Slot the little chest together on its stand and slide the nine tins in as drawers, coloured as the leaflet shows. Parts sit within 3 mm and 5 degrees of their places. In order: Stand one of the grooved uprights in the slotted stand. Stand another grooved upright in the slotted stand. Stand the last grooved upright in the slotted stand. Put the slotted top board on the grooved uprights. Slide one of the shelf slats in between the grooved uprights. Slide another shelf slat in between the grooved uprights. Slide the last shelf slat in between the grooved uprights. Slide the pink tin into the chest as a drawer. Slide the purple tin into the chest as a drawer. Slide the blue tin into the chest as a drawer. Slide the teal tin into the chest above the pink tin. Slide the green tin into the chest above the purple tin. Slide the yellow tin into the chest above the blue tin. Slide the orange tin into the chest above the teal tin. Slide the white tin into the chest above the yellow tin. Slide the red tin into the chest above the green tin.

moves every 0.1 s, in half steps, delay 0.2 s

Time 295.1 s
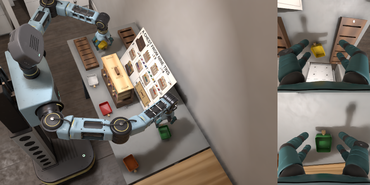C560 R561823390502600494596500529071t519456631i519543631m481543631r481457631e500755347 L468811516495599509416500446071t519544631i519457631m481457631r481543631e395750524

L508548559504468500500
L504528537504480500500
L502512518
L499504506
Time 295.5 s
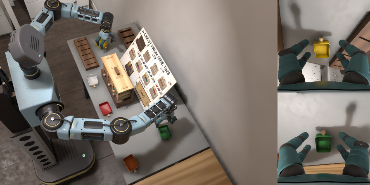C560 R561823390502600494596500529071t519456631i519543631m481543631r481457631e500756347 L470822529489599508432499426071t519544631i519457631m481457631r481543631e400754523

hold
hold
hold
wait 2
L500498498
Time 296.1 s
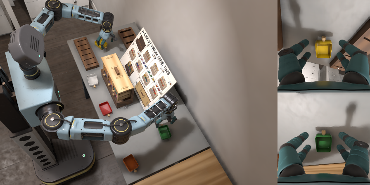C560 R561823390502600494596500529071t519456631i519543631m481543631r481457631e500756347 L470823531489599509434500425071t519544631i519457631m481457631r481543631e401754523

hold
hold
L498498498
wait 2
R498508498e501498514 Le508492499
R498520500
R498536500498502500500
R496548500
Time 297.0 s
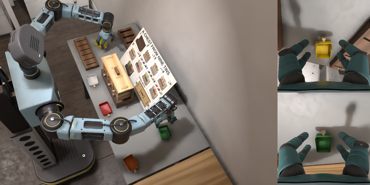C560 R561824389502600494596500529071t519456631i519543631m481543631r481457631e500755347 L471823531489599509434500425071t519544631i519457631m481457631r481543631e401754523

R496550500
R496544500t500506500i500494500m500494500r500505500
R496532498t500512500i500488500m500488500r500512500 L498498498
R498518498t500512500m500488500
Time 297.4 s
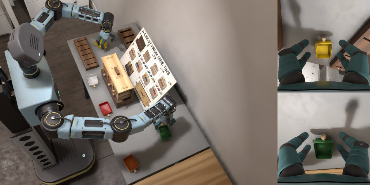C560 R561832390502600493596500528070t519456631i519543631m481543631r481457631e499758350 L471823531489599509434500425071t519544631i519457631m481457631r481543631e401753523

R498508498t500504500i500495500m500495500r500505500
Rt500510498i500484497m500483497r500517497
Rt500517496i500473492m500470492r500530492
Rt500517496i500473491m500468491r500532491
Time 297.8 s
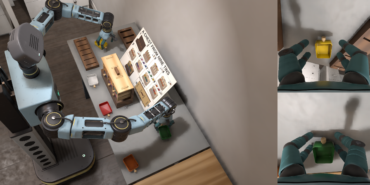C560 R561835390502600493596500528049t519468631i519533631m481535631r481464631e499760351 L470823531489599509434500425071t519544631i519457631m481457631r481543631e401753523

Rt500494502i500509502m500497500r500505500
Rm500496500
R498498498r500506500
R498494498m500494500r500508500
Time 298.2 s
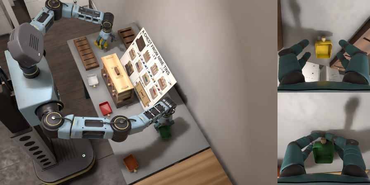C560 R561835390502600493596500528014t519481628i519511626m481534631r481465631e499761351 L470823531489599509434500425071t519544631i519457631m481457631r481543631e401753523

R498484500m500493499r500509499
R496472500m500492499r500510499
R496460500i500501500m500491499r500510499
R496454498m500490499r500511499
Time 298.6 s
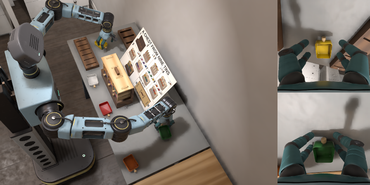C560 R561834390502600493596500528044t519470631i519530631m481535632r481465632e499760351 L471823531489599509434500425071t519544631i519457631m481457631r481543631e401753523

R498456498m500489499r500512498
R498464498m500488498r500512498
Rm500487498r500513498
R496488498m500486498r500514498
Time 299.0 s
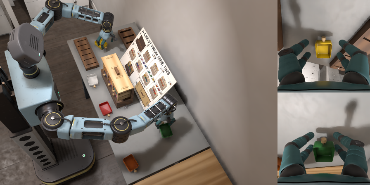C560 R561827390502600493596500528044t519470631i519530631m481535632r481466632e499757348 L470823531489599509434500425071t519544631i519457631m481457631r481543631e401753523

Rm500485498r500514497
Rr500515497
Rm500484497r500516497
Rm500483497
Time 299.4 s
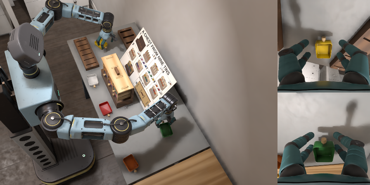C560 R561825390502600493596500528044t519470631i519530631m481535632r481466631e500756348 L471823531489599509434500425071t519544631i519457631m481457631r481543631e401753523

R492492499500496500500m500482497r500517497
R478480502500492500500m500481497
R455460503500482500500m500481496r500518496
R431436507500470500500m500480496e495462437
R411416509500460498500m500479496r500519496e490452427 Le506500499
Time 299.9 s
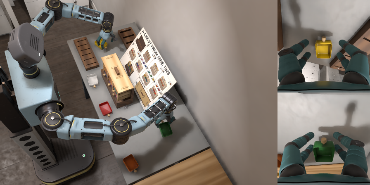C560 R559823390502600493595500531044t519470631i519530631m481535632r481466631e500755346 L471823531489599509434500425071t519544631i519457631m481457631r481543631e401753523

R394402511500454500500m500478495r500520496
R386398512498452500500
R384398514498450502500m500477495r500521495
R380410515498450502500r500522495
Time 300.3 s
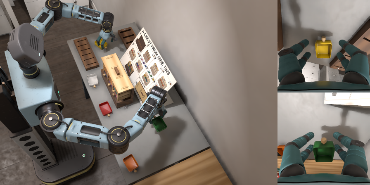C560 R547811391506600494587498549044t519470631i519530631m481535631r481466631e498748333 L470823531489599509434500425071t519544631i519457631m481457631r481543631e401753523

R375426521498450502500m500476494
R367444526498450502500m500475494r500523495e490472483
R360458533498448500500r500524494
R356470535498450500500m500474494
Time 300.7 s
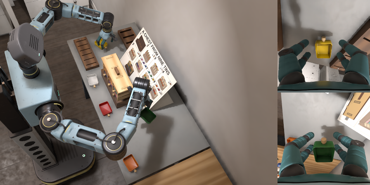C560 R525794394509599495567498575044t519470631i519530631m481534631r481466631e495743325 L470823531489599509434500425071t519544631i519457631m481457631r481543631e401753523

R351474536498450502500m500473493r500525494
R351476538500450502500
R351476538500448502500m500472493r500526493
R351478538498448502500m500472492r500527493
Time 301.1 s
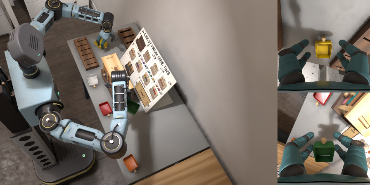C560 R500789400511599497542498591044t519470631i519530631m481534631r481466631e495739325 L470823531489599509434500425071t519544631i519457631m481457631r481543631e401753523

R353480539498450502500m500471492e514468576
R367490544498450500500m500470492r500528492
R386508554500450500500
R416536570500448500500m500469491r500529492
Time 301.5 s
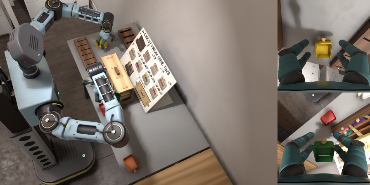C560 R476785407513599500513499599044t519470631i519530631m481534631r481466631e497735334 L470823531489599509434500425071t519544631i519457631m481457631r481543631e401753523

R449564587500448502500
R472582594500450502500m500468491r500530491
R486588595500454500500m500468490r500531491
R491578582502460500500m500467490
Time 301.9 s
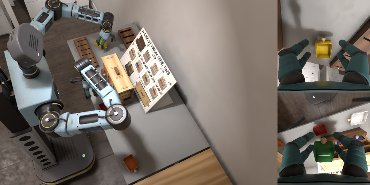C560 R462792419513599502483500599044t519470631i519530631m481534631r481466631e498734352 L470823531489599509434500425071t519544631i519457631m481457631r481543631e401753523

R495562564502470498500r500532490e492526557
R495542544504478498500m500466489
R497526528504486498500r500533490
R499514514m500465489r500534489
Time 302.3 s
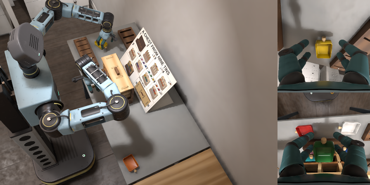C560 R461804432512599504464501593044t519470631i519530631m481534631r481466631e497741367 L470823531489599509434500425071t519544631i519457631m481457631r481543631e401753523

R499506506502496500500
R498502500m500464488r500535489
Rr500535488
Rm500463487r500536488
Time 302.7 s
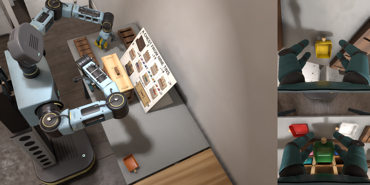C560 R461807436512599506458500591044t519470631i519530631m481534631r481466631e496742370 L470823531489599509434500425071t519544631i519457631m481457631r481543631e401753523

hold
Rm500462487r500537487
R502500498
R504500500m500461486r500538487
R508502501500502498500r500538486
R512504503m500460485r500539486
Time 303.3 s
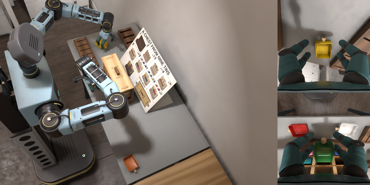C560 R461807436512599506458499591044t519470631i519530631m481534631r481466631e496742370 L470823531489599509434500425071t519544631i519457631m481457631r481543631e401753523

R516504504
R517502506500500498500r500540485
R521500506m500459485
R525500509
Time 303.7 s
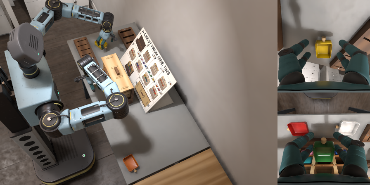C560 R463808437513599506459500591044t519470631i519530631m481534631r481466631e496742370 L470823531489599509434500425071t519544631i519457631m481457631r481543631e401753523

R533500512m500459484r500541485
R537498514
R540498516
R540498516r500542484
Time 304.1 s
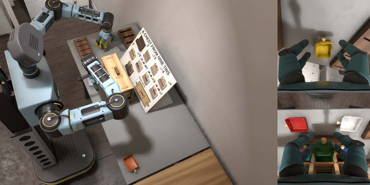C560 R468808439513599506458500591044t519470631i519530631m481533631r481466631e497743369 L470823531489599509434500425071t519544631i519457631m481457631r481543631e401753523

R535500514
R529502509502500496500
R519502506
R512502503
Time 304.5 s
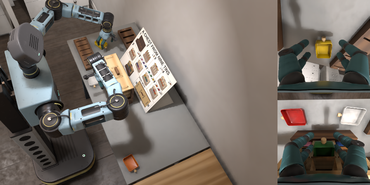C560 R474808442513599506458500591044t519470631i519530631m481534631r481466631e497743369 L470823531489599509434500425071t519544631i519457631m481457631r481543631e401753523

hold
hold
hold
Rt500493500i500507500m500464487r500537487
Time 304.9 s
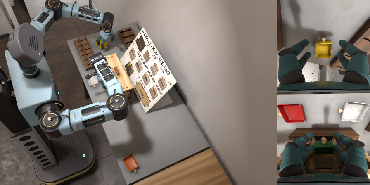C560 R477809443514599507458500591044t519470631i519530631m481534631r481466631e497744369 L470823531489599509434500425071t519544631i519457631m481457631r481543631e401753523

Rt500481500i500519500m500475494r500525494
Rt500479500i500522500m500482498r500519498
Rm500485499r500516499
Rm500488500r500512500
Rm500492500r500509500
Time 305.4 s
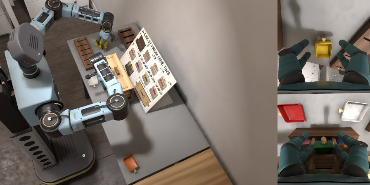C560 R477809443514599507458500591067t519458632i519541632m481534631r481466631e497744369 L470823531489599509434500425071t519544631i519457631m481457631r481543631e401753523

Ri500501500m500495500r500505500
Rt500499500m500498500r500502500
Rm500502500r500498500
Rm500505500r500495500
